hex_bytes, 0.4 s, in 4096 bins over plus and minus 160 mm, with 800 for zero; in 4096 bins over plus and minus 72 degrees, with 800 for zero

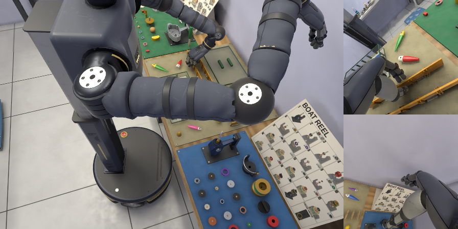R 370 459 553, 0 100 0, 100 0 -1, 96, tips 15 -12 123, 21 106 124, 4 106 125, -13 107 122, -28 104 102. L 148 966 941, 0 100 0, 95 0 31, 15, tips 15 -32 124, 23 -61 125, 6 -62 125, -10 -40 66, -21 -39 59. Base. Camera 1764, 2 85 53, 100 -3 0

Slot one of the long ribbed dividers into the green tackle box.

800800800800800800000800800800800800800800800800800800800800800800800800800800800800FCE80079880180185680280087B801800800800800800800800800800
